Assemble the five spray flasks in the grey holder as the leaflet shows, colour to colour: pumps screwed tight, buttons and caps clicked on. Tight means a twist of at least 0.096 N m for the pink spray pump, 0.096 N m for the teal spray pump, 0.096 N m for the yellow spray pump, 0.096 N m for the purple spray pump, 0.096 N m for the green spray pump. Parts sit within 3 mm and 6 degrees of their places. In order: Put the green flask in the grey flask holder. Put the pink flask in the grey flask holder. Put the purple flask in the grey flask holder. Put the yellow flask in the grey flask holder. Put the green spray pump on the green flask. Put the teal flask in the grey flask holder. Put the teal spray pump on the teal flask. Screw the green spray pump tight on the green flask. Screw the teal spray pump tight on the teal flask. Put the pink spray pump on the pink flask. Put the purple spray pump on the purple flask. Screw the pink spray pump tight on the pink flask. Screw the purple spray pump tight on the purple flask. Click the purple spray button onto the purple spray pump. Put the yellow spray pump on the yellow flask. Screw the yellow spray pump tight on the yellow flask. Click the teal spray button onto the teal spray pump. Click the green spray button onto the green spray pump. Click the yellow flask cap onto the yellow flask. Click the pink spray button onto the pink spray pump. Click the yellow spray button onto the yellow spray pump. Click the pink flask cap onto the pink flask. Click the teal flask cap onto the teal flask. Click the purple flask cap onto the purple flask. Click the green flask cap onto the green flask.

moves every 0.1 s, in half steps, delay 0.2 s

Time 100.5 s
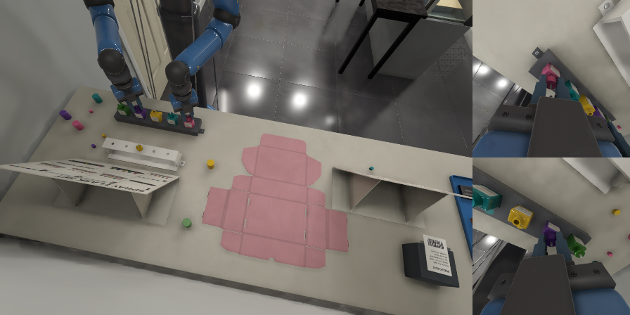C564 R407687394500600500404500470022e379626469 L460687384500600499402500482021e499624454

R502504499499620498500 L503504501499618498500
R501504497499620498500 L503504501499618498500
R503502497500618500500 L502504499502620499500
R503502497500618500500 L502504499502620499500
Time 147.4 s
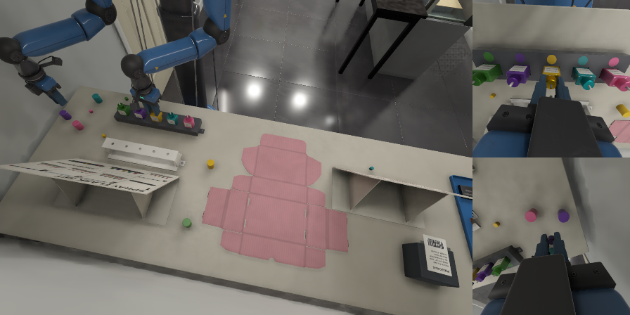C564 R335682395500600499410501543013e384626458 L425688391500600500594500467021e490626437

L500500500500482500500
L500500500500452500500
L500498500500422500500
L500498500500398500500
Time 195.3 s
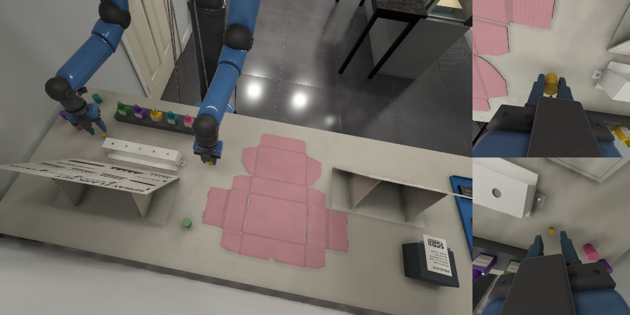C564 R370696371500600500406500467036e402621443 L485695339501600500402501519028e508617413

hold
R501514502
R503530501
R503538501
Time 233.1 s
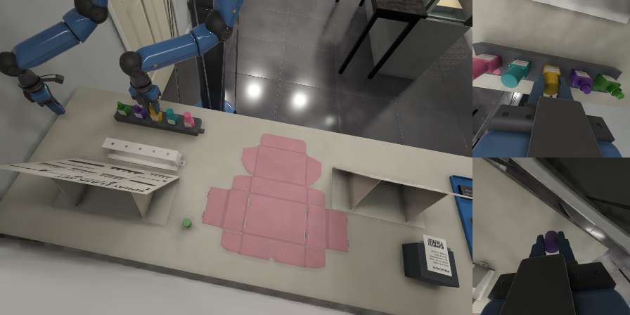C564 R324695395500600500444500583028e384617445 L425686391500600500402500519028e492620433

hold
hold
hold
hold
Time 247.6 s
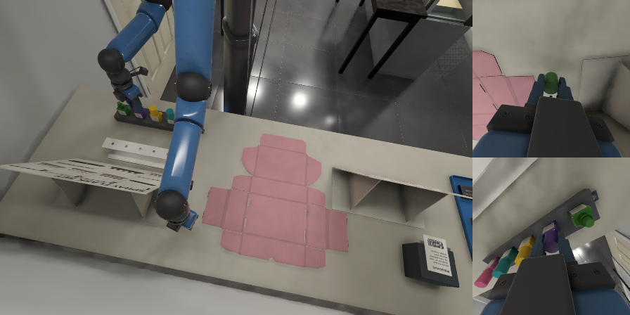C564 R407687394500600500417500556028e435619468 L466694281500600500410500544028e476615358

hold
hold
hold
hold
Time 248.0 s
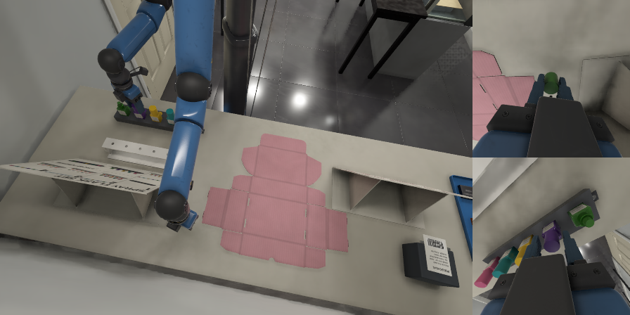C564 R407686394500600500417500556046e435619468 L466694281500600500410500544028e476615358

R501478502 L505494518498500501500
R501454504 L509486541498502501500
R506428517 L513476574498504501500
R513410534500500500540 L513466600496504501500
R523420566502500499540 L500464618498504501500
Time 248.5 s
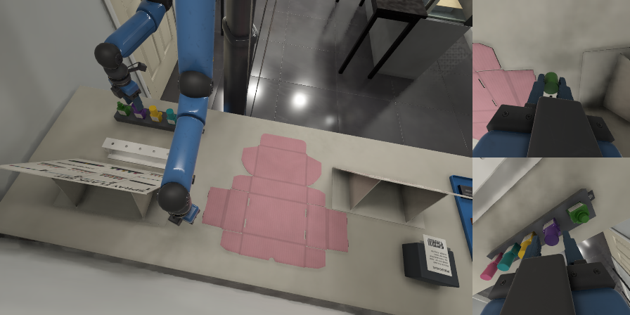C564 R408677395500600500417500556046e436620471 L468691290500600499411500545028e478621369

R532442595502500499540 L483464624
R539466612502500499540 L459468621504502499500
R543484616502500499530 L439474614
R540494611 L423480607506500500500
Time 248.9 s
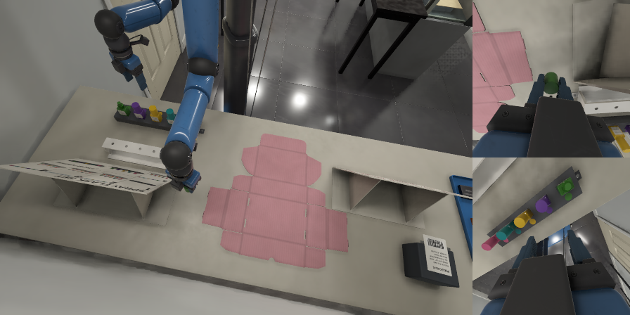C564 R414663413500600500417500556078e441625486 L465684315500600498412501547028e481626395

R535496596 L415482601508500499500
R525496570 L411484596
R516498541 L408486595504500500500
R507500519 L405486594504498500500
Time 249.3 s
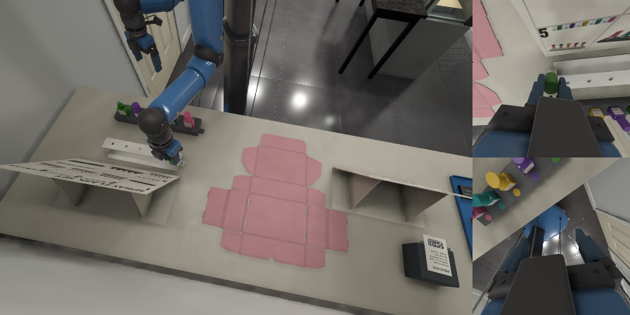C564 R422662434500600500417500556094e449626505 L447679338501600501412501547028e485626407

L405488594
L405488594
R500500500 L405488594501498502500
L405488594
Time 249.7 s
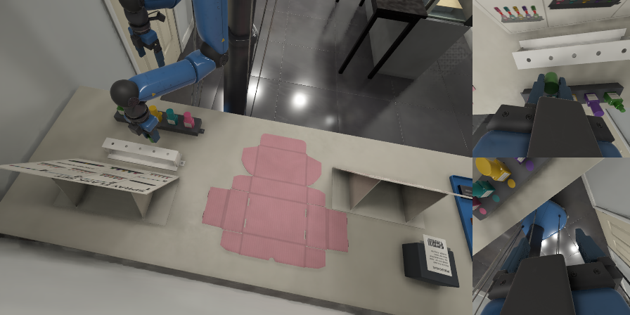C564 R423662436500600500417500556094e449626508 L427676359502600502411501546028e489626406

L406488596501498502500
L404488595501498502500
L405490594501498502500
L412496589499498503500
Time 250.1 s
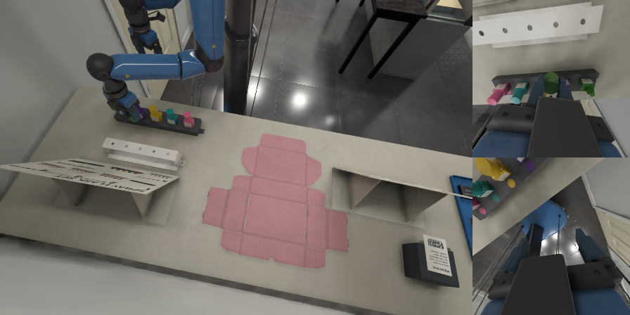C564 R423662436500600500417500556094e449626508 L407674379502600501411501545028e482626401

L421502580
L444512556
L469520531
L488516513
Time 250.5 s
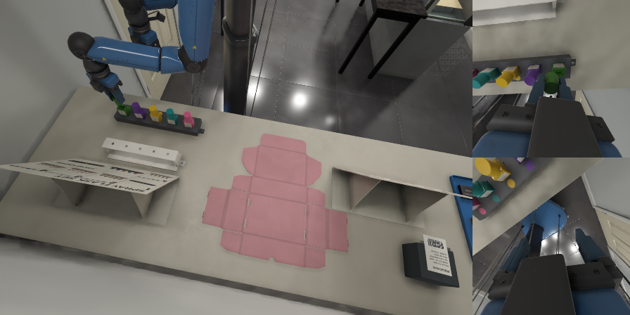C564 R423662436500600500417500556094e449626508 L391674396501600500410501544028e470626400

hold
hold
hold
L498500501
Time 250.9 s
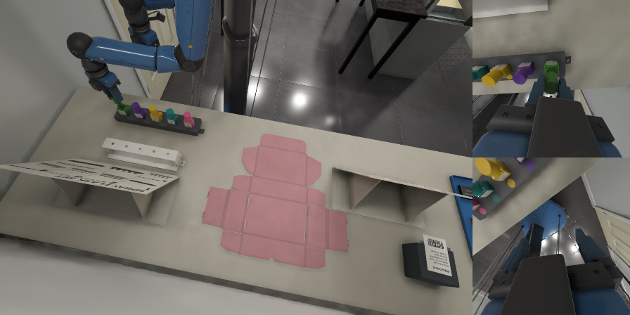C564 R423662436500600500417500556094e449626508 L390677397500600500410500544028e469625400

hold
hold
hold
L501502502
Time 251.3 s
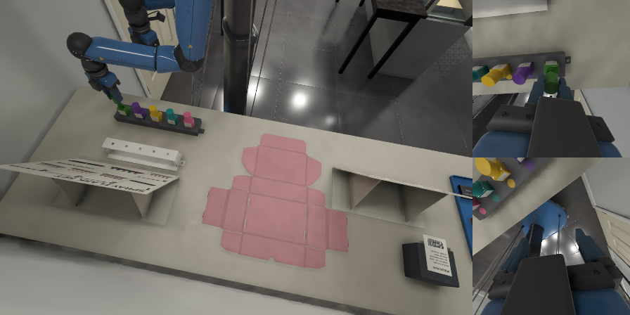C564 R423662436500600500417500556094e449626508 L389677397501600500410500544028e469625400

L501504502
L501510502
L500514500
L500518500
L500518500
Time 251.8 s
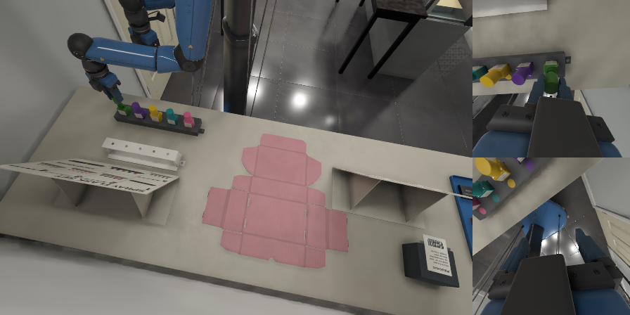C564 R423662436500600500417500556094e449626508 L389678398501600500410500544028e469625400

L500516500
L500514500
L500508500
hold
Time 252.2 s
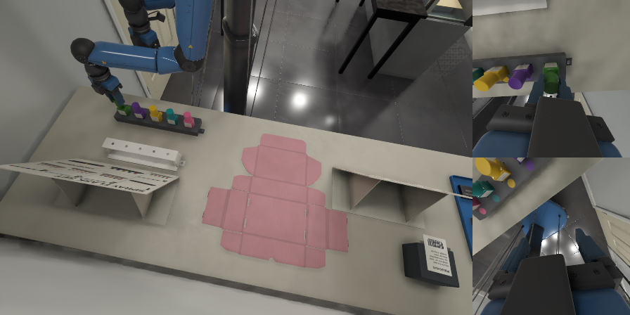C564 R423662436500600500417500556094e449626508 L389682398501600500410500544028e469625400

hold
L500510500
L500518500
L500518500
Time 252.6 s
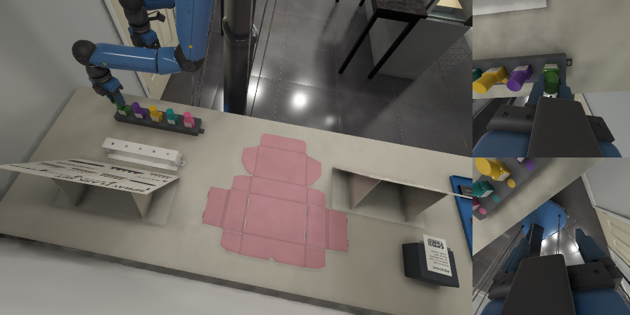C564 R423662436500600500417500556094e449626508 L389683398500600500410500544028e469625400

L500512500
L500510500
L500514500
L500514500
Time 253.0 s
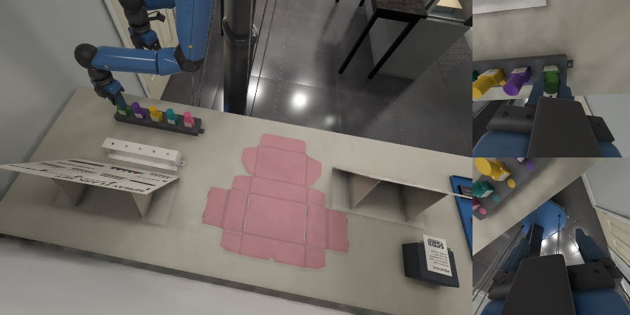C564 R423662436500600500417500556094e449626508 L389686398500600500410500544028e469625400

hold
L500508500
L500502500
L500496500
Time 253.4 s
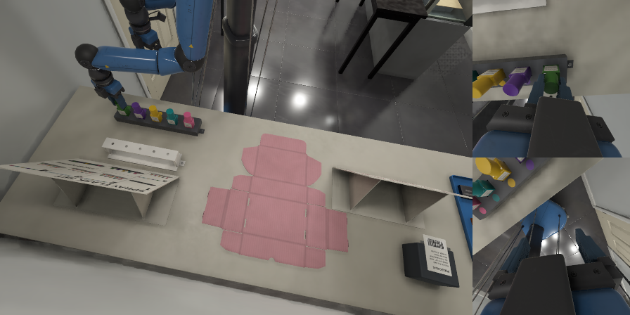C564 R423662436500600500417500556094e450626508 L389686398500600500410500544028e469625400

L500492500
L500492500
hold
hold
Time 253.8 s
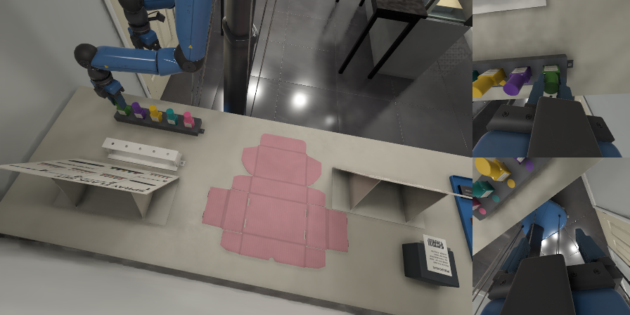C564 R423662436500600500417500556094e449626508 L389685398501600500410501544028e469625400

hold
hold
L500502500
L500506500500500500518
hold
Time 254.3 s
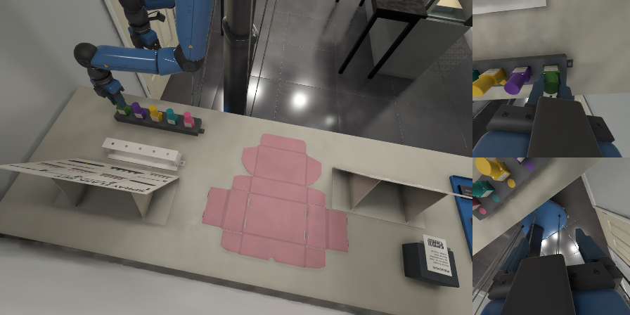C564 R423662436500600500417500556094e449626508 L389685398501600500410500544028e469625400

hold
L501500502
hold
L500500500
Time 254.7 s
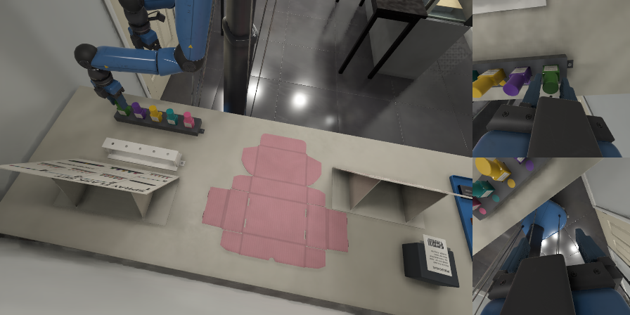C564 R423662436500600500417500556094e449626508 L389686398501600500410500544046e469625400

hold
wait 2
L500478500
L501454497
L510428488
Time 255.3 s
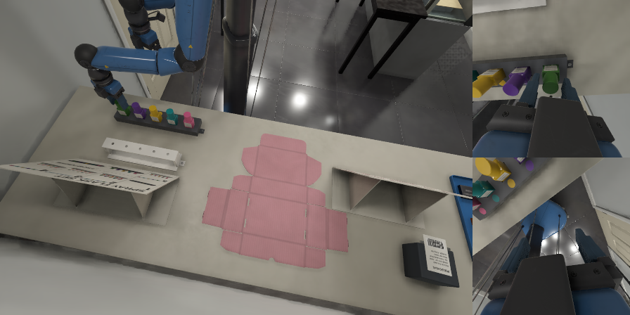C564 R423662436500600500417500556094e449626508 L389686398501600500410501544046e469625400

L524412474500500500540
L545422449500500500540
L563444424500500500540
L574468409499500498540
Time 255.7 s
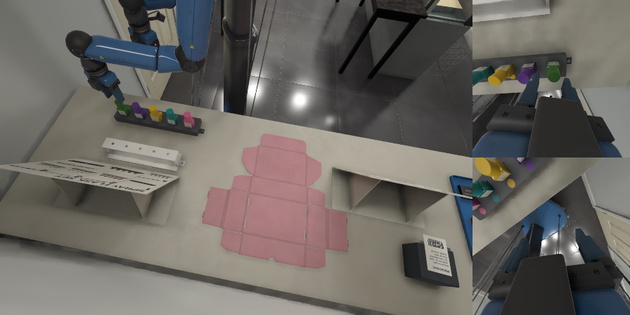C564 R423662436500600500417500556094e449626508 L393669393500600500410500544046e472626400

L579484405499500498533
L577492410
L566494421
L547496443
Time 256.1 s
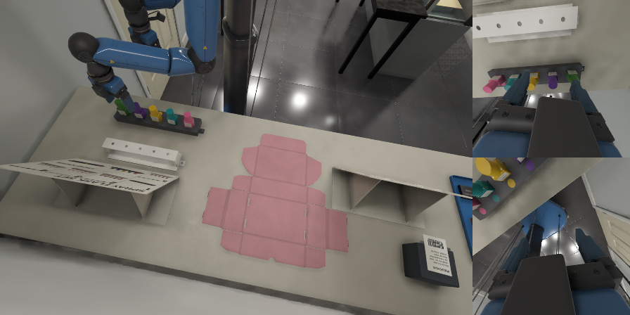C564 R423662436500600500417500556094e450626508 L409663374500600501410499544088e481626400

L529498465
L515500483
hold
hold
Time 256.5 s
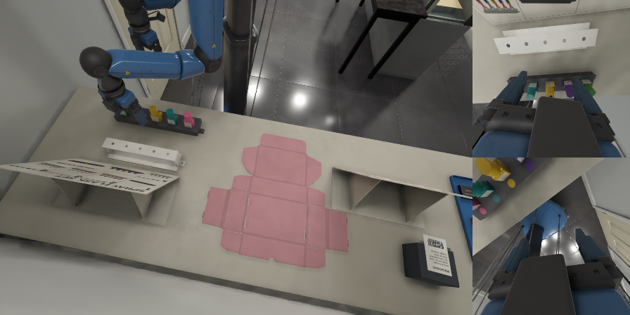C564 R423662436500600500417500556094e450626508 L417662363500600501410500544094e483626402

hold
hold
hold
hold
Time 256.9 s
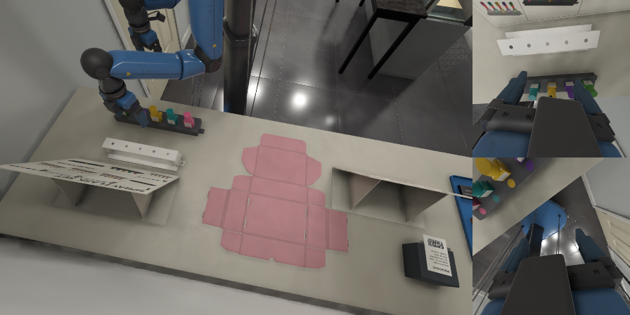C564 R423662436500600500417500556094e449626508 L418662363500600500410500544094e483626401

hold
hold
hold
hold
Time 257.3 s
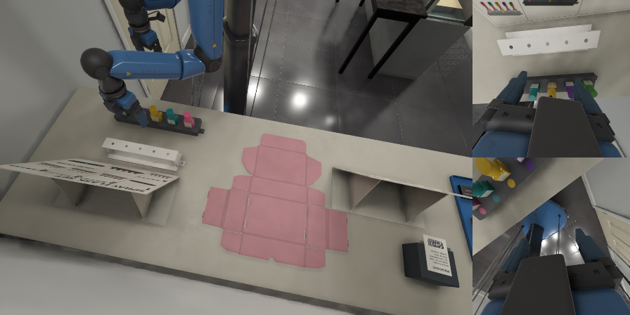C564 R423662436500600500417500556094e449626508 L418662363500600500410500544094e483626401

done
